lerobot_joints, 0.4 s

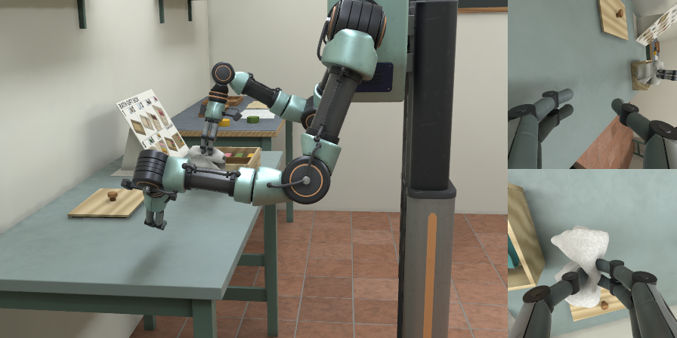R joints 13 26 108 39 -106 -78, 500 -301 159, 19 20 -96, -3 98 20, 7, tips 0 -13 144, 12 11 146, -12 11 146. L joints 13 14 86 66 -88 84, 521 141 111, 15 -79 -60, -21 -61 76, 50, tips 0 34 146, 12 -33 147, -12 -33 147. Torso joints 800. Base. Camera 110 1551 563, 13 -96 -24, -99 -13 -2
{"right_j1.pos": 13.2, "right_j2.pos": 26.0, "right_j3.pos": 107.7, "right_j4.pos": 39.5, "right_j5.pos": -105.7, "right_j6.pos": -77.7, "right_grip.pos": 6, "right_thumb_x.pos": 0.0, "right_thumb_y.pos": -13.0, "right_thumb_z.pos": 144.0, "right_index_x.pos": 11.5, "right_index_y.pos": 11.1, "right_index_z.pos": 145.8, "right_middle_x.pos": -11.5, "right_middle_y.pos": 11.1, "right_middle_z.pos": 145.5, "left_j1.pos": 12.9, "left_j2.pos": 13.7, "left_j3.pos": 85.7, "left_j4.pos": 66.0, "left_j5.pos": -87.6, "left_j6.pos": 83.9, "left_grip.pos": 40, "left_thumb_x.pos": 0.0, "left_thumb_y.pos": 34.2, "left_thumb_z.pos": 145.6, "left_index_x.pos": 11.5, "left_index_y.pos": -32.9, "left_index_z.pos": 146.8, "left_middle_x.pos": -11.5, "left_middle_y.pos": -33.1, "left_middle_z.pos": 146.8, "t1.pos": 800.2, "forward.pos": 0.0, "left.pos": 0.0, "turn_left.pos": 0.0}

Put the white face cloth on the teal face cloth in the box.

{"right_j1.pos": 12.5, "right_j2.pos": 28.2, "right_j3.pos": 105.9, "right_j4.pos": 44.4, "right_j5.pos": -103.6, "right_j6.pos": -77.9, "right_grip.pos": 0, "right_thumb_x.pos": 0.0, "right_thumb_y.pos": 4.7, "right_thumb_z.pos": 135.2, "right_index_x.pos": 11.5, "right_index_y.pos": -3.7, "right_index_z.pos": 139.1, "right_middle_x.pos": -11.5, "right_middle_y.pos": -1.5, "right_middle_z.pos": 140.3, "left_j1.pos": 12.9, "left_j2.pos": 13.7, "left_j3.pos": 85.7, "left_j4.pos": 66.0, "left_j5.pos": -87.6, "left_j6.pos": 83.9, "left_grip.pos": 40, "left_thumb_x.pos": 0.0, "left_thumb_y.pos": 34.9, "left_thumb_z.pos": 145.6, "left_index_x.pos": 11.5, "left_index_y.pos": -32.5, "left_index_z.pos": 146.7, "left_middle_x.pos": -11.5, "left_middle_y.pos": -32.7, "left_middle_z.pos": 146.7, "t1.pos": 800.2, "forward.pos": -0.1, "left.pos": 0.2, "turn_left.pos": 0.0}
